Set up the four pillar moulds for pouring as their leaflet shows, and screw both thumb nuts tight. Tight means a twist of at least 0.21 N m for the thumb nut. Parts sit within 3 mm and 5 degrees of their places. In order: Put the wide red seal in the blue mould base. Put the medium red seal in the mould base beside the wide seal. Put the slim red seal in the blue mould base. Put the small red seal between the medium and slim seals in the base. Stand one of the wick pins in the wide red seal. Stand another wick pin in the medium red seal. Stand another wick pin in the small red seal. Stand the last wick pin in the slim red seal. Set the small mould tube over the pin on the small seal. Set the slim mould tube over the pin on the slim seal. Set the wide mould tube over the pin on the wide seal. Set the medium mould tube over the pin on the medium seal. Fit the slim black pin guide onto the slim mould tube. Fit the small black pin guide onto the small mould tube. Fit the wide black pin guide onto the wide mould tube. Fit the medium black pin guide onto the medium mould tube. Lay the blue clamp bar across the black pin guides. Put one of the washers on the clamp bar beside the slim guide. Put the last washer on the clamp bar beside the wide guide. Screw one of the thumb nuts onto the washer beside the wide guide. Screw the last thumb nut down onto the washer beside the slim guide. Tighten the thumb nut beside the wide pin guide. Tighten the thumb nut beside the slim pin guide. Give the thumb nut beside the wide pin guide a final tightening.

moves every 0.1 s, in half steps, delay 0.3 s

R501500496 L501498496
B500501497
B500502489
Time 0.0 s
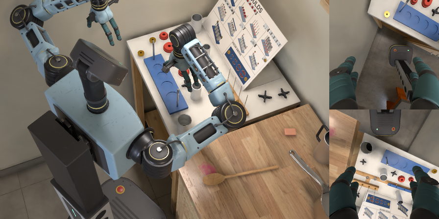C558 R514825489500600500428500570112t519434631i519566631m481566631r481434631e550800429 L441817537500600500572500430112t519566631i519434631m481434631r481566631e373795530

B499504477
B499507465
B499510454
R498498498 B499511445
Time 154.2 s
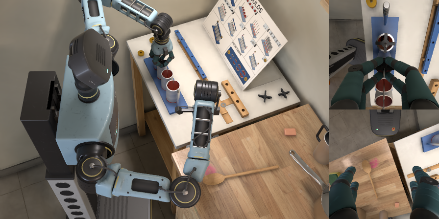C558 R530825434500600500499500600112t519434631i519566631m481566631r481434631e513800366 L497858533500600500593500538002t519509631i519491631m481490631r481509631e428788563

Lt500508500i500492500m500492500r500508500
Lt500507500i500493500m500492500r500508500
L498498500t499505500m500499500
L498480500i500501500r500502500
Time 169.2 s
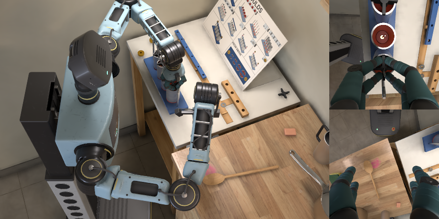C558 R530825432500600500500500600112t519434631i519566631m481566631r481434631e512800364 L509858504504600508593493537001t518508631i519490631m481490630r481508631e462803561

Lt500497499i500506498m500504499r500496499
Lt500499500i500499500m500499500r500499500
Lt500502500i500498500m500498500r500502500
Lt500504500i500495500m500496500r500505500
Lt500508499i500493500m500492500r500508500
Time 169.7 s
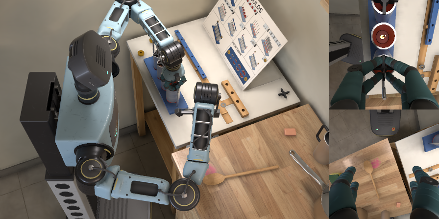C558 R530825432500600500500500600112t519434631i519566631m481566631r481434631e512800364 L509858504504600508593493537002t518508631i519490631m481490630r481508631e462803561

Lt500508499i500492500m500491501r500510500
Lt500508499i500491500m500489501r500511501
Lt500503500i500491501m500489502r500513502
L498490500t500500501i500493501m500489502r500510502
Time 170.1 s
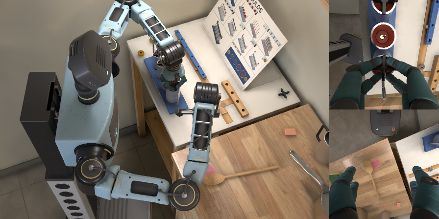C558 R530825432500600500500500600112t519434631i519566631m481566631r481434631e512800364 L509858504504600508593493537009t518513631i519488630m481488629r481509629e462803561

L498472500t500498500m500490502r500509502
L498446500t500498500m500491502r500505502
L498420498i500502500m500500501r500497501
L496414497i500505500m500507500r500495500
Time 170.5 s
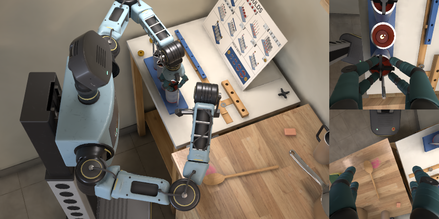C558 R530825432500600500500500600112t519434631i519566631m481566631r481434631e512800364 L509857504504600508593493537021t518518631i519481631m481480630r481519630e462803561

L496422497m500509500e513482499
L496442499
Lr500498500
hold
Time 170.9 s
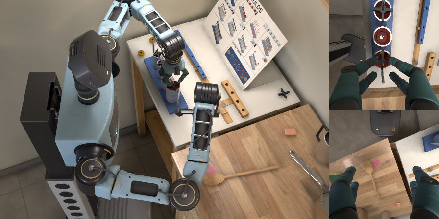C558 R530825432500600500500500600112t519434631i519566631m481566631r481434631e512800364 L509846504504600508592493537018t518516631i519482631m481479632r481518631e463801561

L498494498
hold
hold
hold
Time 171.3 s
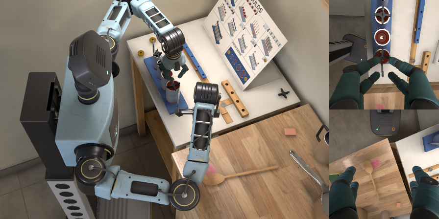C558 R530825432500600500500500600112t519434631i519566631m481566631r481434631e512800364 L509841504504600508593493537016t518516631i519484631m481484631r481516631e463799561

B500501495
B499503486
B498505475
B497507465
B497509455
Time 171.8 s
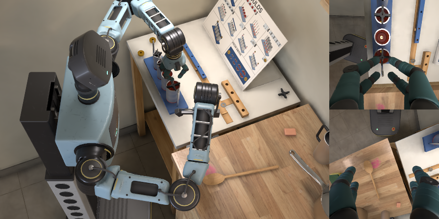C558 R530825431500600500500500600112t519434631i519566631m481566631r481434631e512800363 L509841504504600508593493537016t518516631i519484631m481484631r481516631e464799561

B496511446
B496513439
B496514432
B496515426
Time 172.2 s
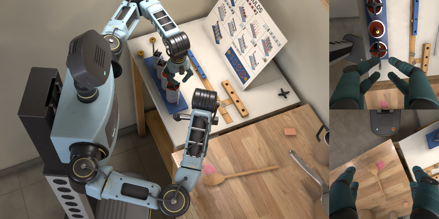C558 R528825424500600500510500599112t519434631i519566631m481566631r481434631e503800358 L514841498505600508596493528016t518516631i519484631m481484631r481516631e475799560

B495516422
B495516420
B495517418
B495517417
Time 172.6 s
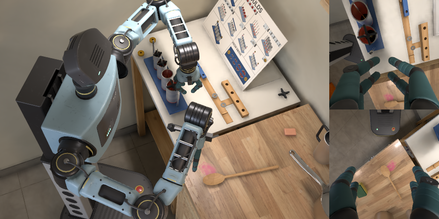C558 R522825411500600500529500596112t519434631i519566631m481566631r481434631e485800351 L523841486506600507599493509016t518516631i519484631m481484631r481516631e497799554

B494517418
B495516422
B495515426
B496514431
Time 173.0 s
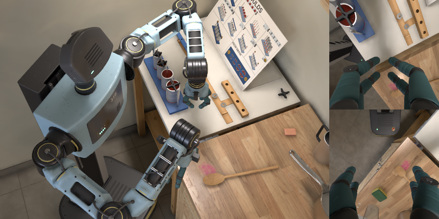C558 R512825396500600500551500586112t519434631i519566631m481566631r481434631e461800347 L530841469508600505599493485016t518516631i519484631m481484631r481516631e521799541

B496513437
B496511445
B497509454
B498507463
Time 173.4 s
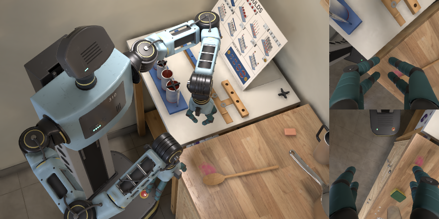C558 R499825385500600500569500573112t519434631i519566631m481566631r481434631e439800348 L533841452508600503593493463016t518516631i519484631m481484631r481516631e540799524

B498506473
L498498500 B498504483
hold
hold
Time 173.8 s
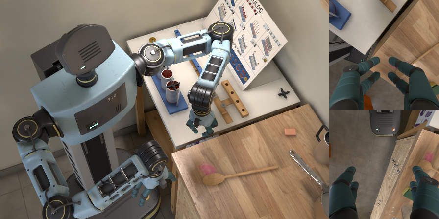C558 R490825379500600500578500562112t519434631i519566631m481566631r481434631e425800351 L533841441509600502587493451016t518516631i519484631m481484631r481516631e550799511

hold
hold
hold
R498510502e500512500 L498510502e500512498
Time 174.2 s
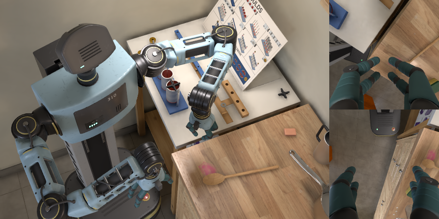C558 R488825379500600500580500560112t519434631i519566631m481566631r481434631e422800352 L533841439509600502585493448016t518516631i519484631m481484631r481516631e552799509

R498526502e500528500 L498526502e500528498
R496546501e500546500 L498546502e500546498
R496562499e500560500 L498560500e500558498
R496568499e498566500 L496568499e500564500
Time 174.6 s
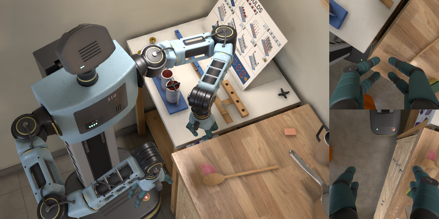C558 R488825379500600500580500560112t519434631i519566631m481566631r481434631e422800352 L533841439509600502585493448016t518516631i519484631m481484631r481516631e552799509

R498564500e500562500 L496564499e500560500
R498554502e500554500 L496554501e500554498
R496536501e502542500 L498536502e501546496
R496520501
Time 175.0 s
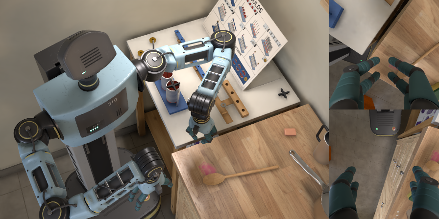C558 R488834379500600500580500560112t519434631i519566631m481566631r481434631e422808352 L533850439509600502585493448016t518516631i519484631m481484631r481516631e552807509

hold
hold
hold
L498498502500498500500
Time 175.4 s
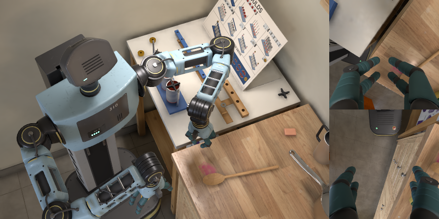C558 R488840379500600500580500560112t519434631i519566631m481566631r481434631e422815352 L533857439509600502585493448016t518516631i519484631m481484631r481516631e552814509

L508490510500490500500
L524484521500478500500
L558492547498456502500
L590506570496432501500
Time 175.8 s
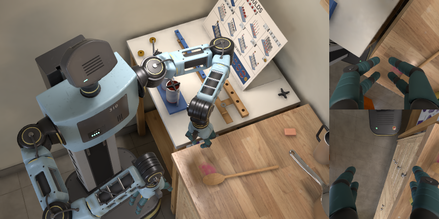C558 R488841379500600500580500560112t519434631i519566631m481566631r481434631e422816352 L533857439509600502585493449016t518516631i519484631m481484631r481516631e552815509

L618518592496412501500
L634524604496400501500
L640528611496396501500
L642530614496392501500e442474563
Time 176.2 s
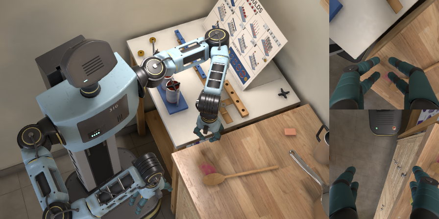C558 R488841379500600500580500560112t519434631i519566631m481566631r481434631e422816352 L543856446507600502595494471016t518516631i519484631m481484631r481516631e548812518

L646530614496392499500
L646530614496390499500
L649530617496390497500
L649530617497390495500
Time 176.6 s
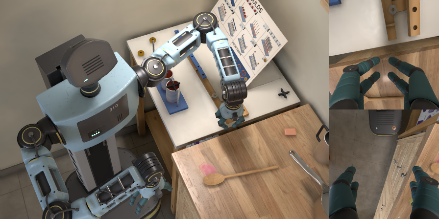C558 R488841379500600500580500560112t519434631i519566631m481566631r481434631e422816352 L564861463503600503596496526016t518516631i519484631m481484631r481516631e537806532

L649530617497390493500
L646530614497390493500
L644532614498390491500
L642532612498392491500
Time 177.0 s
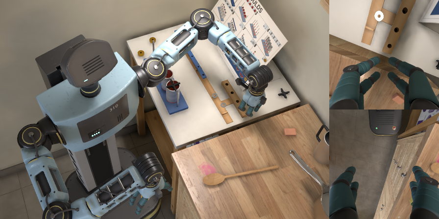C558 R488841379500600500580500560112t519434631i519566631m481566631r481434631e422816352 L587866480501600502566498575016t518516631i519484631m481484631r481516631e534804535

L636528604498398491500
L622526593497408493500
L591526572499428494500
L561528550501450496500
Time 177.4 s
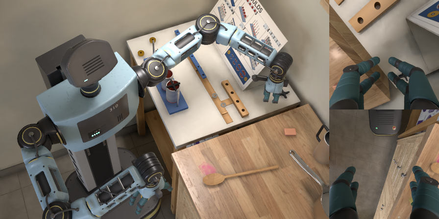C558 R488841379500600500580500560112t519434631i519566631m481566631r481434631e422816352 L610871498503600501513498599016t518516631i519484631m481484631r481516631e539807531

L533522527501470496500
hold
hold
hold
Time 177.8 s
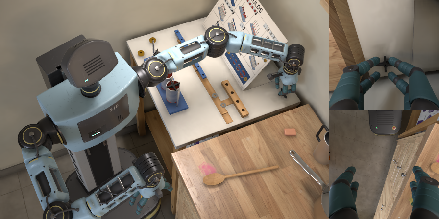C558 R488841379500600500580500560112t519434631i519566631m481566631r481434631e422816352 L625875509504600501475500597016t518516631i519484631m481484631r481516631e546813521

hold
hold
hold
hold
L498498498
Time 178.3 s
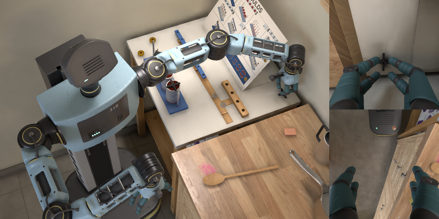C558 R488841379500600500580500560112t519434631i519566631m481566631r481434631e422816352 L626876510505600502471500596016t518516631i519484631m481484631r481516631e548815518

hold
hold
hold
hold
L498508502
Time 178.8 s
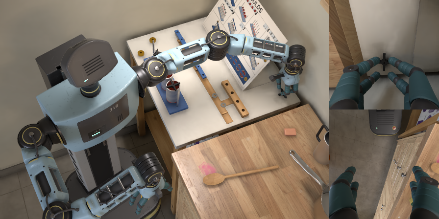C558 R488841379500600500580500560112t519434631i519566631m481566631r481434631e422816352 L627876510505600502471500596016t518516631i519484631m481484631r481516631e548815518

L499518504
L501528504
L502530502500502498500
L500530500
L498526500
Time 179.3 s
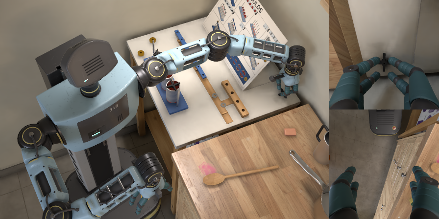C558 R488841379500600500580500560112t519434631i519566631m481566631r481434631e422816352 L627878510505600502471500596016t518516631i519484631m481484631r481516631e548815517

hold
L496508501500500500500
hold
hold
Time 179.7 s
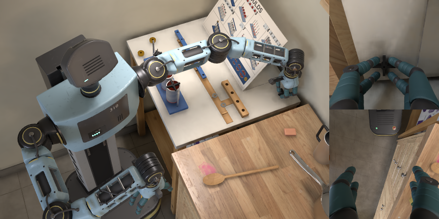C558 R488841379500600500580500560112t519434631i519566631m481566631r481434631e422816352 L628883510505600502472500596016t518516631i519484631m481484631r481516631e549817516

hold
L496498499
Lt500496500i500505500m500506500r500495500
hold
Lt500496501i500505500m500506500r500494500
Lt500496501i500505500m500506500r500494500
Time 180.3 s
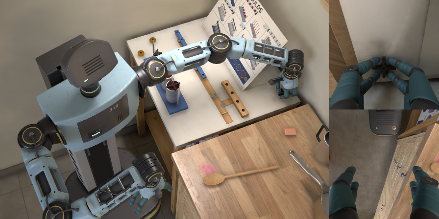C558 R488841379500600500580500560112t519434631i519566631m481566631r481434631e422816352 L627884510505600502472500596016t518516631i519484631m481484631r481516631e549817516

Lt500495500i500505500m500506500r500494500
Lt500494500i500505500m500502500r500499500
L496496499t500498499i500502499m500504498r500497498
L491480494t500495498i500507497m500509496r500491496
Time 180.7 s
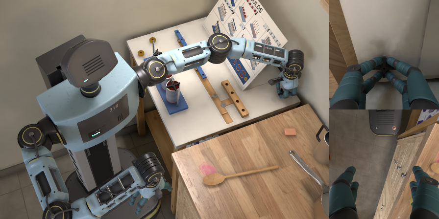C558 R488841379500600500580500560112t519434631i519566631m481566631r481434631e422816352 L627884510505600502472500596007t518512632i519489631m481490632r481510631e549817516

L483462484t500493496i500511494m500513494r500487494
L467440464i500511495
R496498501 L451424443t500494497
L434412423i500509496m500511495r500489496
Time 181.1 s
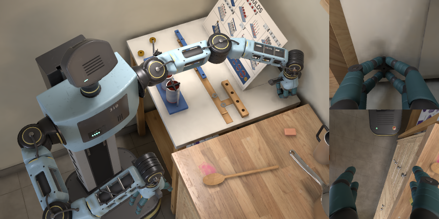C558 R488841379500600500580500560112t519434631i519566631m481566631r481434631e422816352 L627883510505600502472500596003t518509632i519490631m481491632r481510631e549817516

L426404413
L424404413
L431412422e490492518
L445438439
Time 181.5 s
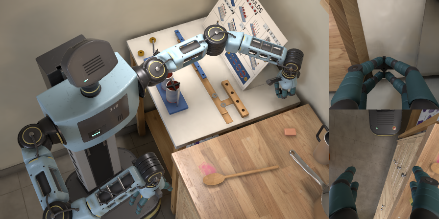C558 R488841379499600500580500560112t519434631i519566631m481566631r481434631e422816352 L622873502506600502472499596001t518509631i519491631m481492632r481509631e545812523

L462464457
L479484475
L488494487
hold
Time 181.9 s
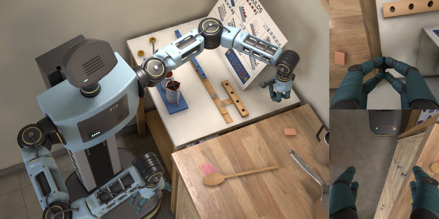C558 R488841379499600500580500560112t519434631i519566631m481566631r481434631e422816352 L611860490506600502472499596001t518509631i519491631m481494631r481506631e542809527

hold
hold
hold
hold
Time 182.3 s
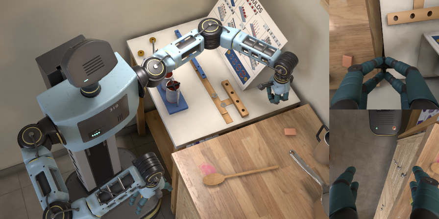C558 R488841379500600500580500560112t519434631i519566631m481566631r481434631e422816352 L609858487505600502472500596001t518509631i519491631m481494631r481506631e542809527

R498490500e502490500 L496488501e502492498
R498474500e502474500 L496472501i500510495r500492496e502476498
R496454501e502456500 L496452501e503460496
R496438501e504444501 L498436502e503450496
R496434501e504440501 L498434502e503448495
R498440502e504446501 L498440500e503450496
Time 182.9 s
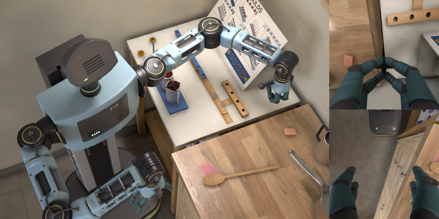C558 R488839379500600500580500560112t519434631i519566631m481566631r481434631e422815352 L609856487505600502472500596001t518509631i519491631m481494631r481506631e542808527

R498448502e504450501 L496448499e503452496
R498454502e502454500 L496452499e502454498
R496454499e502454500 L496452499e502454498
R496456499e500454500 L496454501e502452498
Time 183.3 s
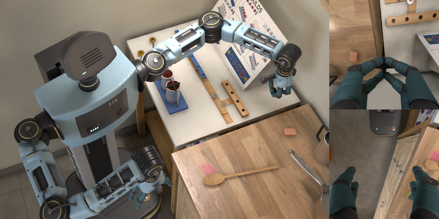C558 R488829379500600500580500560112t519434631i519566631m481566631r481434631e423806352 L609846487505600502472500596001t518509631i519491631m481494631r481506630e542800527

R496466501e498460500 L498464500e502456498
R496480501
hold
hold
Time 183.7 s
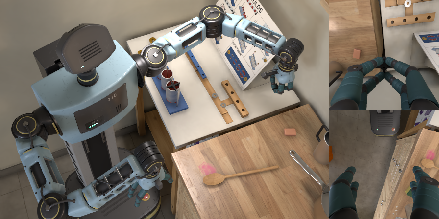C558 R488822379500600500580500560112t519434631i519566631m481566631r481434631e423799352 L609839486505600502472500596001t518509631i519491631m481494631r481506630e542793527

hold
hold
B500500502
B501498509
B502496519
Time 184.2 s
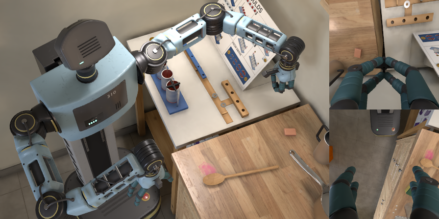C558 R488821379500600500580500560112t519434631i519566631m481566631r481434631e422795352 L609838486505600502472500596001t518509631i519491631m481494631r481506630e542789527

L496498501 B502494530
B503492540
B504490550
B505489558
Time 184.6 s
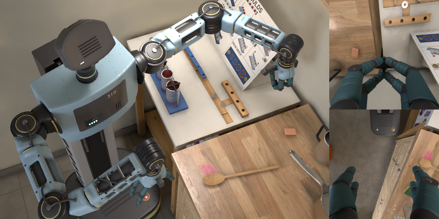C558 R490821380500600500579500562112t519434631i519566631m481566631r481434631e425795351 L608838490505600502470500595001t518509631i519491631m481494631r481506630e540789529

B506488565
B506486571
B507485576
B507485580
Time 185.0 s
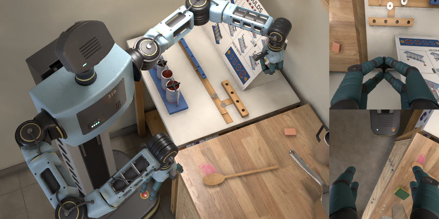C558 R499821385500600500569500572112t519434631i519566631m481566631r481434631e438795348 L600838511505600503457500590001t518509631i519491631m481494631r481506630e527789540

B507485582
B507484583
B508484582
B508485580
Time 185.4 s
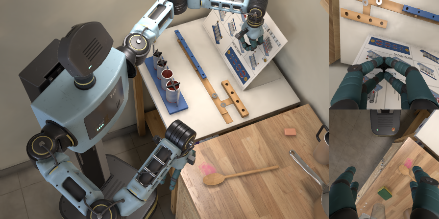C558 R511821396500600500552500586112t519434631i519566631m481566631r481434631e460795347 L583838541504600504438500578001t518509631i519491631m481494631r481506630e505789554

B507485577
B506486572
B506487566
B505489559
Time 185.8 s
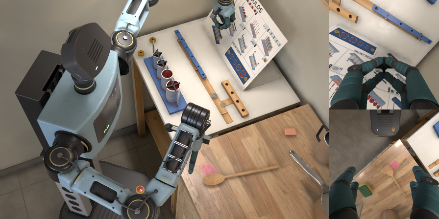C558 R522821411500600500530500595112t519434631i519566631m481566631r481434631e485795351 L557838569503600505421500561001t518509631i519491631m481494631r481506630e479789563

B504490551
B503492542
B503494533
B502496522
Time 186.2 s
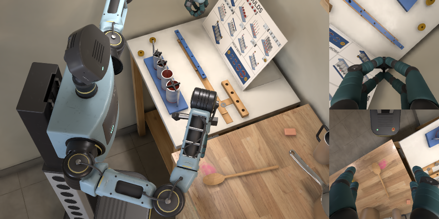C558 R528821425500600500510500599112t519434631i519566631m481566631r481434631e503795358 L531838587502600505411500545001t518509631i519491631m481494631r481506630e455789565

B501498511
hold
hold
L497496495500502500500
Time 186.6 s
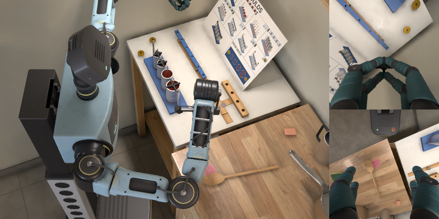C558 R530821432500600500500500600112t519434631i519566631m481566631r481434631e512795364 L516838594502600505406500535001t518509631i519491631m481494631r481506630e443789564

L494488480500516500500
L490482459500534500500
L483486425500566500500
L478498391500596500500
